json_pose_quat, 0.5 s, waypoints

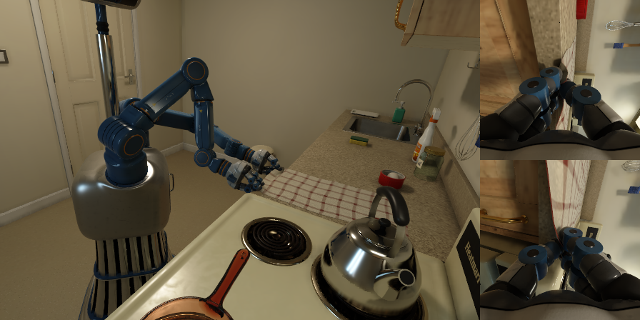R 477 -290 7, 77 -56 -30, 24 -18 95, 0, tips 0 -5 115, 17 8 119, -17 8 120. L 620 -148 -2, 73 -66 -21, 15 -14 98, 0, tips 0 5 116, 18 -6 119, -17 -9 120. Camera 157 -1069 471, 28 87 -40, 96 -27 8
{"right": {"position": [0.477, -0.290, 0.007], "rotation": [0.526, 0.720, 0.366, 0.268], "gripper": 0.000, "thumb": [0.000, -0.005, 0.115], "index": [0.017, 0.008, 0.119], "middle": [-0.017, 0.008, 0.120]}, "left": {"position": [0.620, -0.148, -0.002], "rotation": [0.576, 0.709, 0.316, 0.255], "gripper": 0.000, "thumb": [0.000, 0.005, 0.116], "index": [0.018, -0.006, 0.119], "middle": [-0.017, -0.009, 0.120]}}

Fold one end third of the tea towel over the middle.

{"right": {"position": [0.467, -0.279, 0.007], "rotation": [0.532, 0.722, 0.355, 0.264], "thumb": [0.000, 0.002, 0.111], "index": [0.015, 0.001, 0.117], "middle": [-0.015, 0.001, 0.116]}, "left": {"position": [0.610, -0.136, 0.000], "rotation": [0.572, 0.719, 0.308, 0.245], "thumb": [0.000, -0.003, 0.111], "index": [0.015, -0.003, 0.117], "middle": [-0.016, -0.001, 0.117]}}
